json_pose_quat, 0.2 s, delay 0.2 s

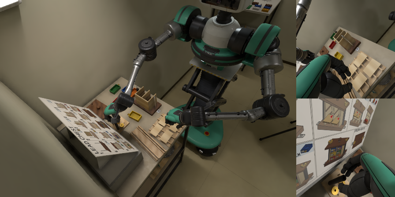R 687 -214 909, 0 1 -100, 42 -91 -1, 22, tips 15 28 124, 23 65 125, 6 65 125, -10 41 66, -21 40 59. L 520 79 964, 9 -1 -100, 21 98 0, 13, tips 15 -33 124, 24 -61 125, 7 -61 125, -10 -40 66, -21 -39 60. Base. Camera 862 297 1672, -41 -48 -78, -67 74 -9
{"right": {"position": [0.687, -0.214, 0.909], "rotation": [0.004, -0.977, -0.214, 0.000], "gripper": 0.022, "thumb": [0.015, 0.028, 0.124], "index": [0.023, 0.065, 0.125], "middle": [0.006, 0.065, 0.125], "ring": [-0.010, 0.041, 0.066], "little": [-0.021, 0.040, 0.059]}, "left": {"position": [0.520, 0.079, 0.964], "rotation": [0.044, 0.104, 0.994, -0.003], "gripper": 0.013, "thumb": [0.015, -0.033, 0.124], "index": [0.024, -0.061, 0.125], "middle": [0.007, -0.061, 0.125], "ring": [-0.010, -0.040, 0.066], "little": [-0.021, -0.039, 0.060]}, "base": [0.000, 0.000, 0.000]}

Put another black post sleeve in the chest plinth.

{"right": {"position": [0.687, -0.214, 0.908], "gripper": 0.014, "thumb": [0.015, 0.033, 0.124], "index": [0.023, 0.062, 0.125], "middle": [0.006, 0.060, 0.125]}}
